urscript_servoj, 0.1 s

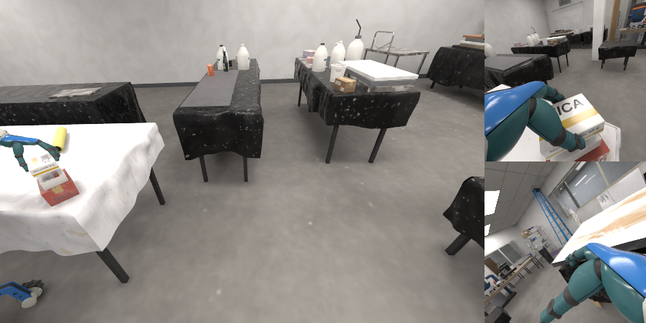R joints 36 22 16 144 -55 -111 85, 418 -467 1162, 81 -55 -21, -56 -83 0, 96, tips 15 -12 123, 21 106 124, 4 106 125. L joints 74 32 -60 75 53 -55 80, 726 -52 919, 7 -52 -85, -99 -13 0, 75, tips 15 -3 125, 21 -94 126, 4 -93 125. Torso joints 512. Base. Camera 954 -1061 1349, 49 65 -58, 78 -63 -4
servoj([0.6202, 0.3790, 0.2805, 2.5176, -0.9672, -1.9350, 1.4916]) # right
rq_move(0) # right
set_thumb([0.015, -0.012, 0.123]) # right
set_index([0.021, 0.106, 0.124]) # right
set_middle([0.004, 0.106, 0.125]) # right
servoj([1.2903, 0.5514, -1.0449, 1.3151, 0.9220, -0.9565, 1.3960]) # left
rq_move(55) # left
set_thumb([0.015, -0.003, 0.125]) # left
set_index([0.021, -0.094, 0.126]) # left
set_middle([0.004, -0.093, 0.125]) # left
set_torso([0.512])
set_base([0.000, 0.000, 0.0000])

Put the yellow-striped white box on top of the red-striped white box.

servoj([1.2865, 0.5563, -1.0442, 1.3204, 0.9215, -0.9558, 1.3957]) # left
rq_move(94) # left
set_thumb([0.016, -0.014, 0.126]) # left
set_index([0.021, -0.091, 0.127]) # left
set_middle([0.005, -0.086, 0.125]) # left
set_base([0.000, 0.000, 0.0001])
